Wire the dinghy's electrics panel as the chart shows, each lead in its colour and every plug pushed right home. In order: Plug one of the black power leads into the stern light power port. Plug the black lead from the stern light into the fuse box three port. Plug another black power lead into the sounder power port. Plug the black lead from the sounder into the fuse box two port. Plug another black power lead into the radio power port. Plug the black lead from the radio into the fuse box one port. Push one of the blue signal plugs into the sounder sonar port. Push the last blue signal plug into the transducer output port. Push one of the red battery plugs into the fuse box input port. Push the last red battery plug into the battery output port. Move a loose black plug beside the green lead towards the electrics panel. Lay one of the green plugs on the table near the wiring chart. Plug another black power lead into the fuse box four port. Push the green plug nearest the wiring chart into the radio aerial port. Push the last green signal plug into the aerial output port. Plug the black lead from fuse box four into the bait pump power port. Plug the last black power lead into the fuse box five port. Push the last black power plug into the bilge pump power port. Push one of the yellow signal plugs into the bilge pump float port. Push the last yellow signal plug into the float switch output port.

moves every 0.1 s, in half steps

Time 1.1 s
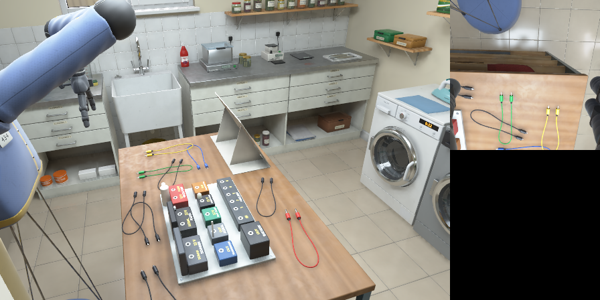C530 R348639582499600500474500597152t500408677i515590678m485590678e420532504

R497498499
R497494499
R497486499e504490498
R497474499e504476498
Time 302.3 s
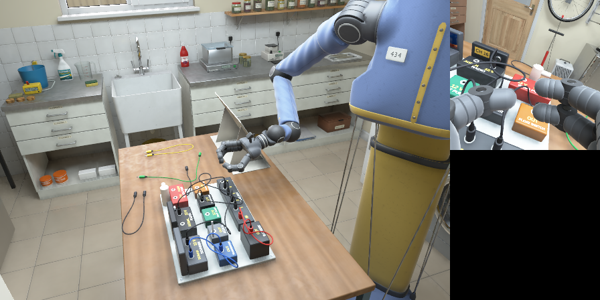C530 R490674531413528460452472583018t500479659i515519660m485520660e573630672

R437444484552478492500e411388528
R446454495545480491500e404370527
R458468510537484493500e411364523
R467482519529488495500e420362519
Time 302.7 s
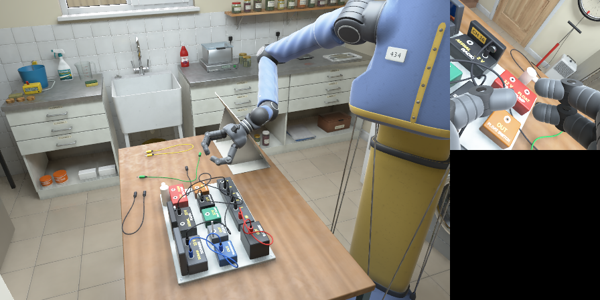C530 R479666532420546460440451563018t500479659i515519660m485520660e557608677

R470484521527488496500e426362512
R470484521526490494500e436372505
R470490530528492493500e471410510
R467498547530492494500e509450522
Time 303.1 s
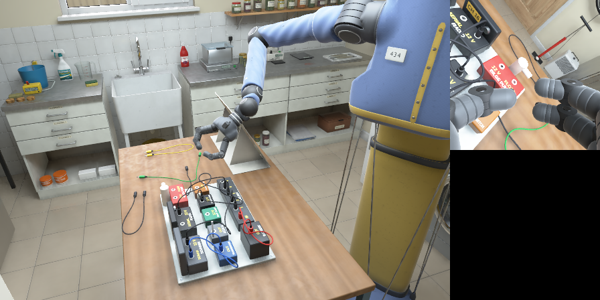C530 R471664538425556465434442547018t500479659i515519660m485520660e545585680

R466502561530494494500e518466523
R464506571532494493500e512470516
R459512585536494491500e509472513
R456516597538494486500e512486512
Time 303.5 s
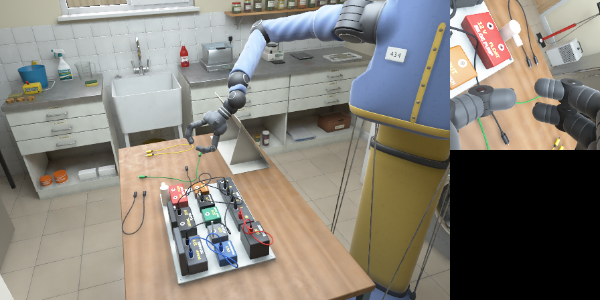C530 R462667556430567476429436528018t500479659i515519660m485520660e549578684

R462520605536492482500e536532514
R472526607530492479500e552570510
R486536612524494472500e557596503
R499544612518494469500e555602493
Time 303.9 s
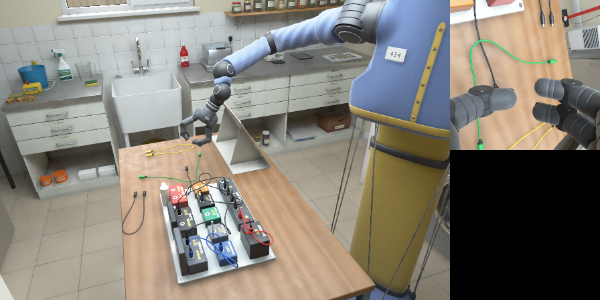C530 R457675581444582487417445510018t500479659i515519660m485520660e561592687

R511554608514494464500e535560494
R516558606511494463500e510506502
R514556607508496462500e495480504
R514554607507496463500e486474503
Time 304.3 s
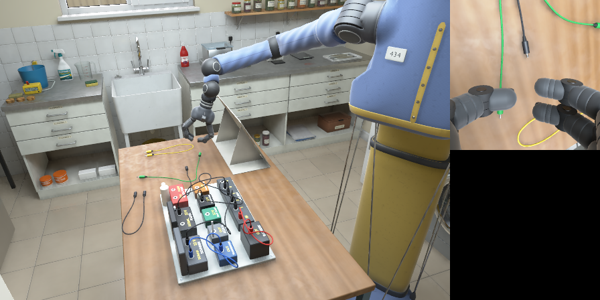C530 R460688605469594490405469503018t500479659i515519660m485520660e566598687

R514552602507494463500e475472499
R514548598506494466500e466468494
R511538577505496473500e462458494
R508528556504498480500e463462493
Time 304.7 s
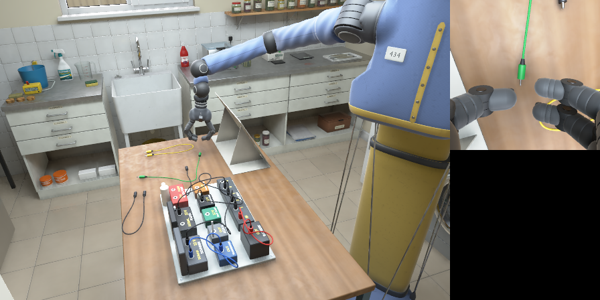C530 R463698625491599493400491499018t500479659i515519660m485520660e562591688

R505512529502498490500
hold
R504498500502500499500
R504498498
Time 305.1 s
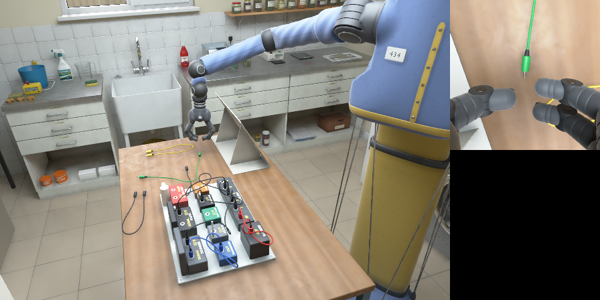C530 R463699627494600493400494498018t500479659i515519660m485520660e559588687

R503500496t500496500i500504500m500503500
R501518484503504496500m500504500
R498536470505506496500
R495548458506506495500
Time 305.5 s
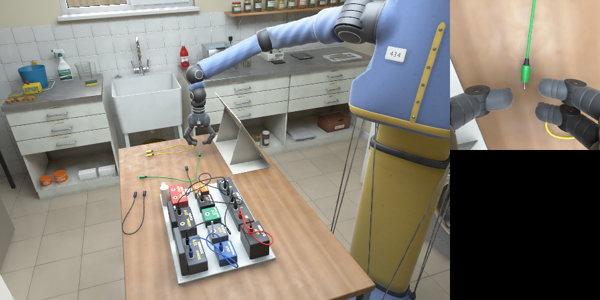C530 R463705623497600496400497501025t500475659i515523660m485523660e554587684

R496554455508508494500
R497548466505506496500e437480462
R502538481501504497500
R506530495500502500500
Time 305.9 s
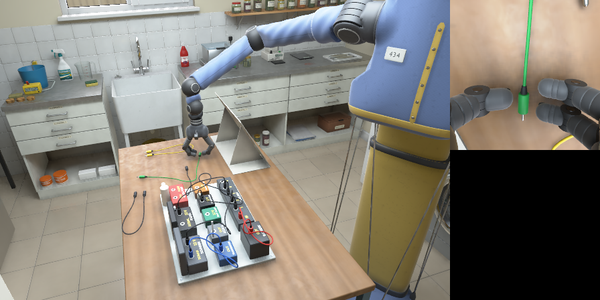C530 R462716617500600500400500505026t500475659i515523660m485524660e541583677

R507524501
R505512502
hold
hold
Rt500506500i500495500m500495500
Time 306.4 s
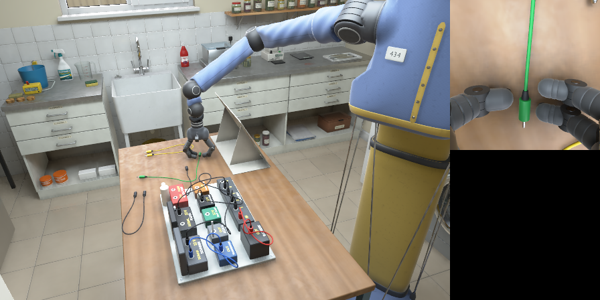C530 R462718617500600499400500505025t500475658i515523660m485523660e541584676

hold
Rt500506500
R504500500i500496501m500496501
Rt500502501i500496501m500496501
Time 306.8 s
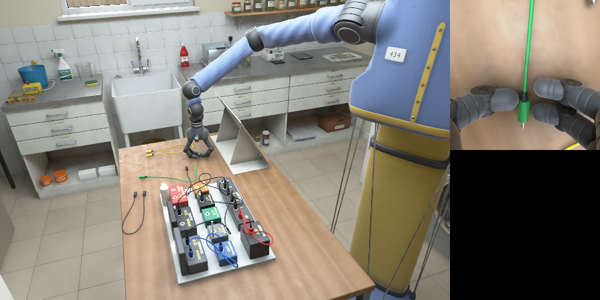C530 R462718617500600499400500505014t500482658i515518660m485519659e540584676

Rt500502501i500496501m500496501
Rt500503500i500495500m500495500
Rt500503500i500495500m500495500
Rt500501500i500495500m500499500
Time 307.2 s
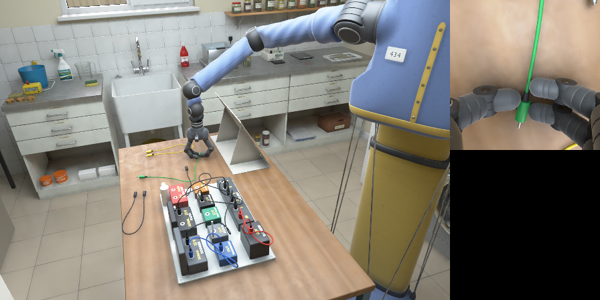C530 R462718617500600499400500505007t500484658i515513660m485514660e541584676

Rt500498500i500495500m500501500
Ri500495500
Ri500495500
Ri500495500
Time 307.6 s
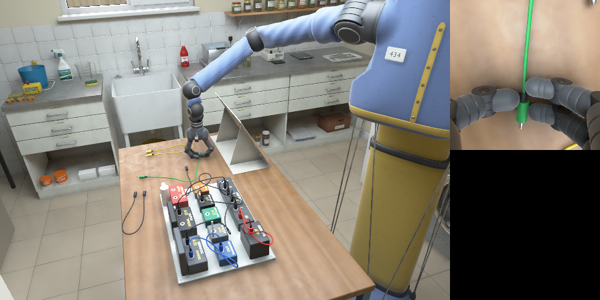C530 R462718617500600499400500505007t500482658i515509660m485514660e541585676

Ri500495500
Ri500495500
Rt500502500i500499500m500499500
Rt500508497i500496497m500495498
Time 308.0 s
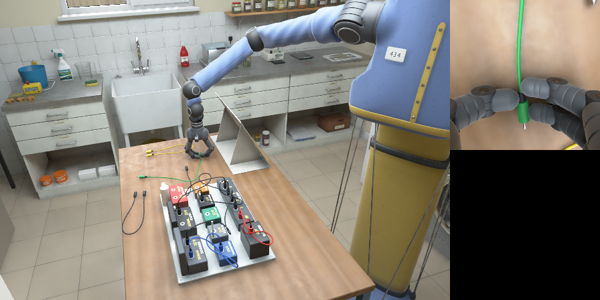C530 R462718617500600499400500505005t500482658i515505660m485515660e541585676

Rt500513494i500493495m500490496
Rt500514493i500491494m500489495
Ri500491495m500488495
Ri500491495
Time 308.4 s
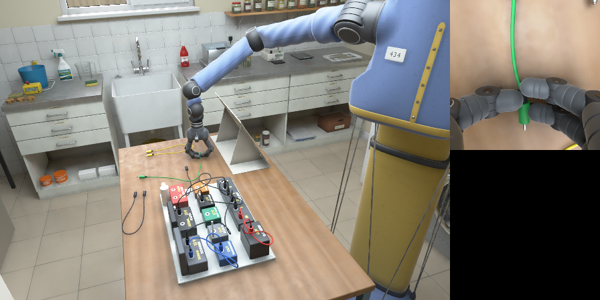C530 R462719617500600499400500505000t500486657i515504659m485514659e541584676

Rt500511494
R504492500
R504476500t500512494i500491495m500488495
R502456499t500510495i500493496m500490496
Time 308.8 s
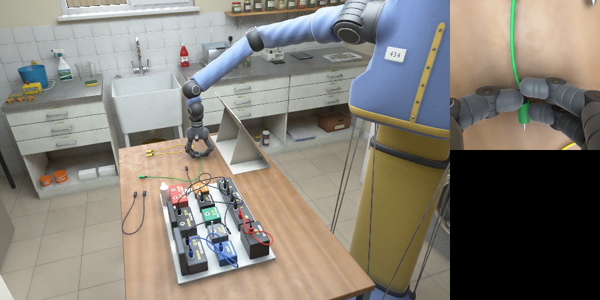C530 R462717617500600499400500505000t500486657i515504659m485514660e541584677

R500440496t500506497i500495498m500493497
R497432488
R490430480500502500500t500508496i500494497m500491496
R481426469499504503500t500509495i500493496m500490496e480478492
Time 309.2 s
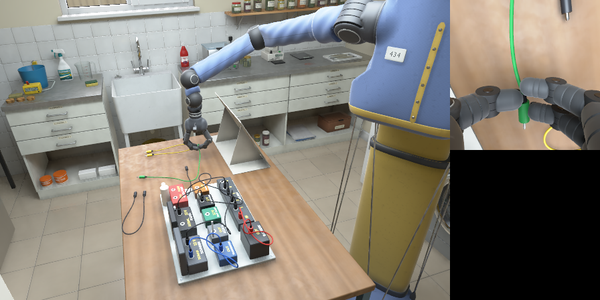C530 R460703614499600499400499506000t500486658i515504660m485514660e543583678

R468424453498504505500t500511494i500492495m500489495
R459422440496506506500t500510494
R455420435495508507500t500509495i500493496m500490495
R454418433495508509500t500506497i500496498m500493497
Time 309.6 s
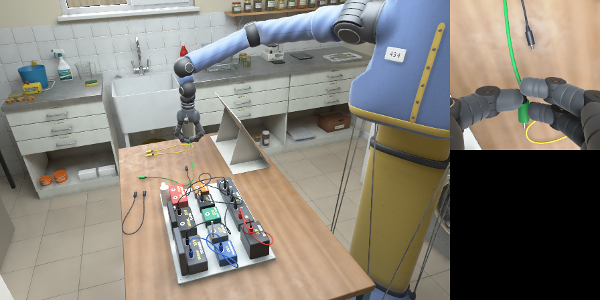C530 R451686603494600496401494511000t500486658i515503660m485513661e536577675

R457418434495508509500
R455418435494508510500e460454473
R456422437493506508500i500495497e460450473
R461430443495506507500e464452473
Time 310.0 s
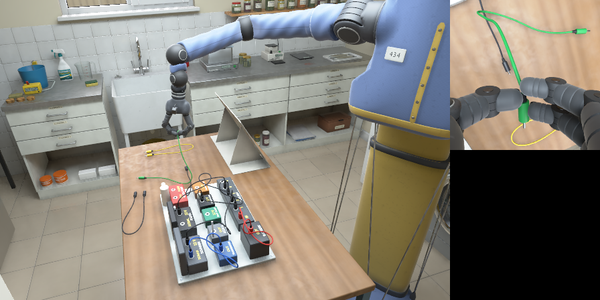C530 R440669588487599493402488517000t500486658i515504660m485514661e527568669

R468442453495506507500e472460478
R480456468
R496480487t500507496m500492496
R501492497498500501500
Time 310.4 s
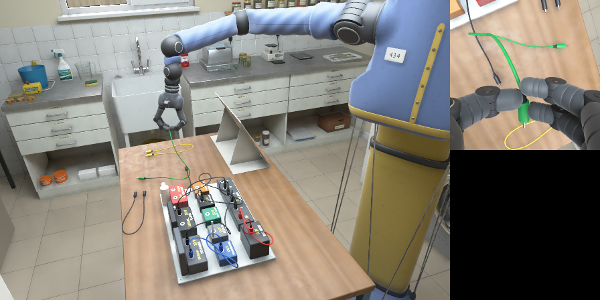C530 R434661581484598492403485520000t500486658i515504660m485514661e523562666

hold
hold
hold
hold
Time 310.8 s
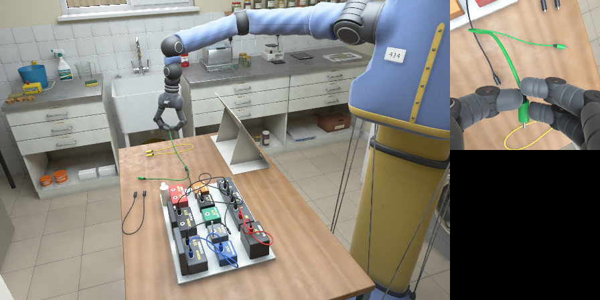C530 R434661581483598491403485520000t500486658i515504660m485514661e523562666

hold
hold
hold
hold
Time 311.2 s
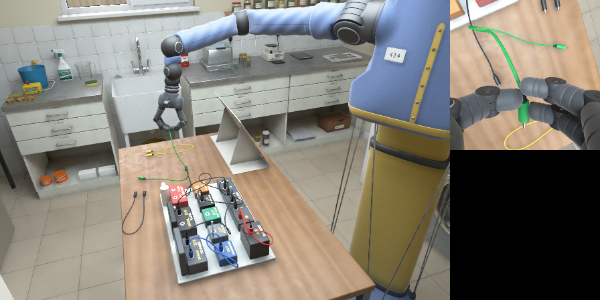C530 R434661581483598491403485520000t500486658i515504660m485514661e523562666

hold
hold
hold
hold
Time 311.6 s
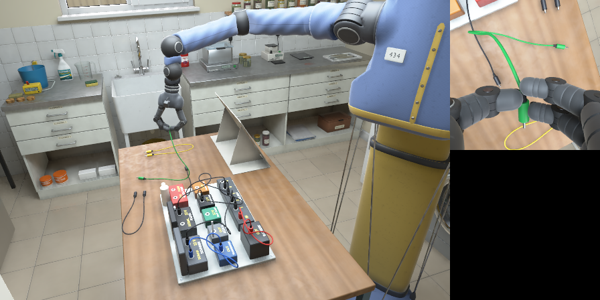C530 R434661581483598491403485520000t500486658i515504660m485514661e523562666

hold
B503505499
B508515498
B513526496
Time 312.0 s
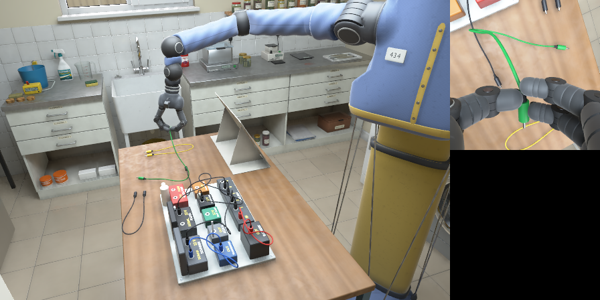C530 R435661579484598491403486520000t500486658i515504660m485514661e524562663

R506492490501500502500 B519536495
B523543494
R505494496 B526549493
B529554493
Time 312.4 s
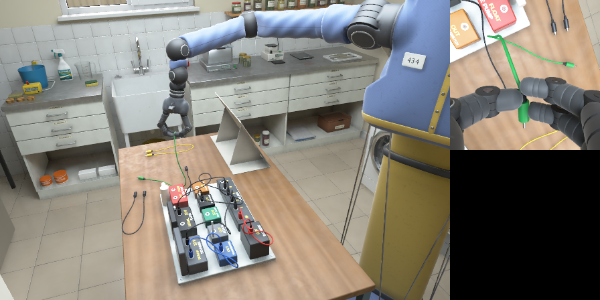C530 R443660562483598491404485522000t500486658i515504660m485514661e533562646

B529554492
B528554492
R504498503 B526549494
B523543494
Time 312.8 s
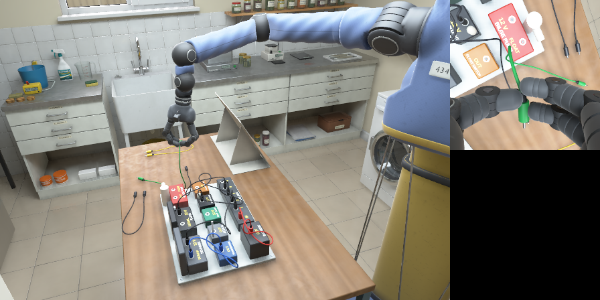C530 R451660542482598492404485524000t500486658i515504660m485514661e543562624

B518535495
B513525497
B507513498
hold
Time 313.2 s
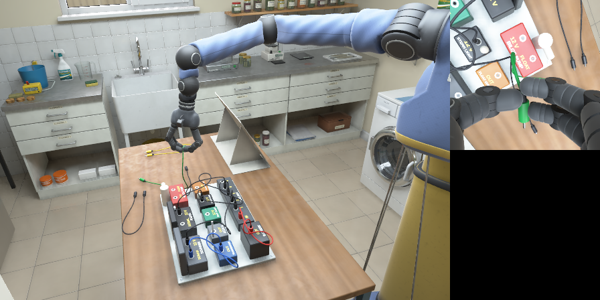C530 R454660533482598492404485525000t500486658i515504660m485514661e548563614

hold
hold
hold
hold
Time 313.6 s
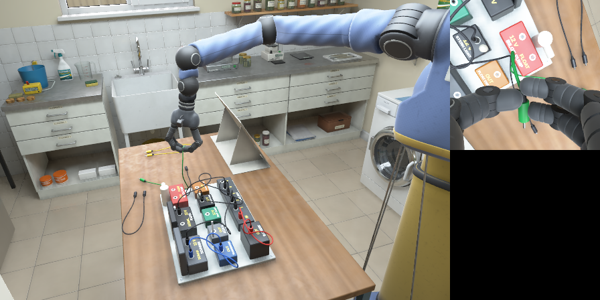C530 R454661534482598492404485525000t500486658i515504660m485514661e548562613

hold
hold
hold
R497494484493504508500
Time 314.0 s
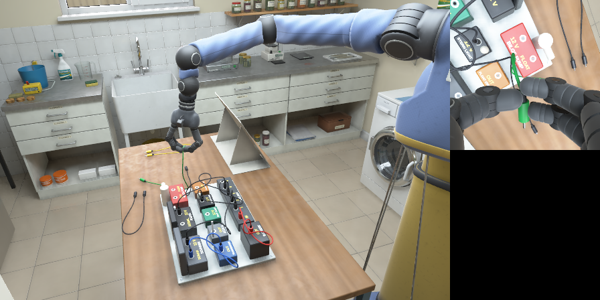C530 R454661533482598492404485525000t500486658i515504660m485514661e548562613

R491492460485510519500
R486494435477516529500
R482494418468522536500t500509495i500494496m500491495
R483494406463526538500t500510494i500493495m500490495e550576525
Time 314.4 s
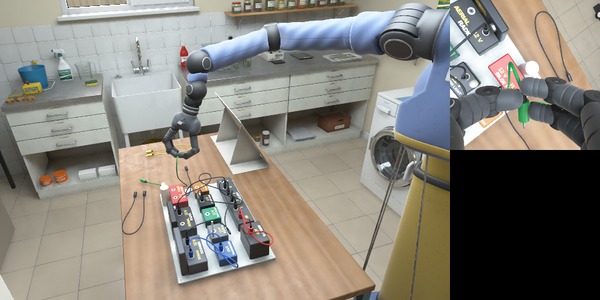C530 R450660520463591480412473540000t500486658i515503660m485514661e554573618

R488498403459530540500t500511493i500492494m500489494e552582519
R497502408459534535500t500512493i500491494m500488494e546584513
R504506413460538531500t500513492i500490494m500487493e540588505
R511510419458538527500e539600494
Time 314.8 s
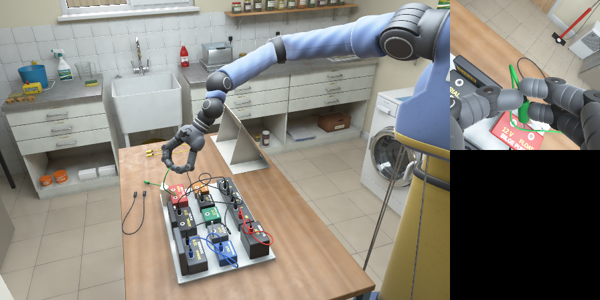C530 R447660500435571471434468568000t500486658i515503659m485513661e561587619

R518512424458536523500t500514492i500490494e546620484
R521514430460532522500e553636476
R519514435461528521500e557642466
R520524446461524521500m500487493e562638458
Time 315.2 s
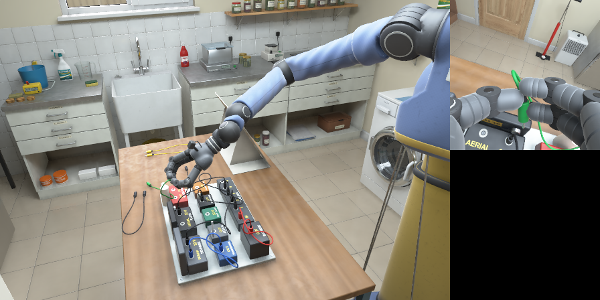C530 R449663484419551472459483589000t500487659i515503660m485513660e569613613

R520532459466518521500i500489493e566626457
R523544469467514523500e569624450
R526560481469512524500t500514491e577618449
R527572491472510525500e581608447
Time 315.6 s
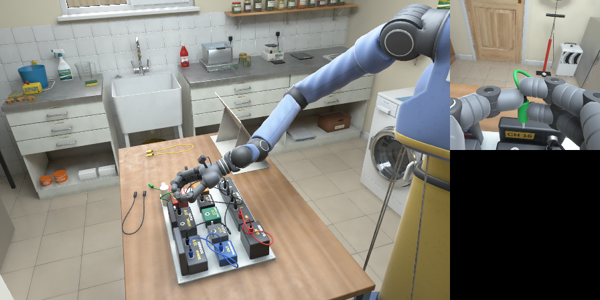C530 R453673477410533472470501595000t500487659i515503660m485513660e583639602

R521570498479508521500e565582455
R511560499486504513500
R502552499495502507500
R497542499t500513492i500490494m500488494
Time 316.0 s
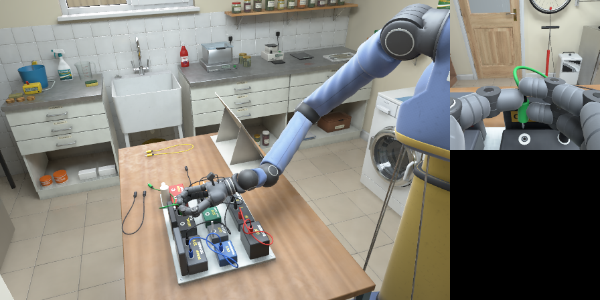C530 R455686477406520472473508596000t500487659i515503660m485513660e593652594

R501524497t500510495i500493496m500491496
R504506498t500507496i500495497m500493497
hold
hold
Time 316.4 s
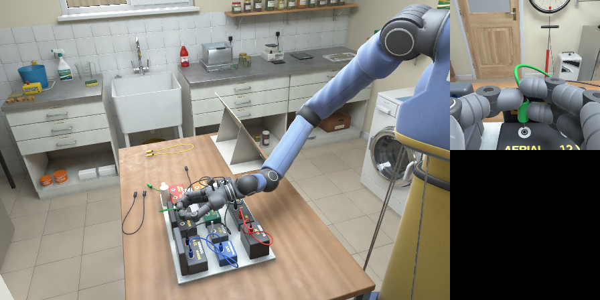C530 R455690476406520472473508596000t500486659i515503660m485513661e594654592

hold
hold
hold
R504494498
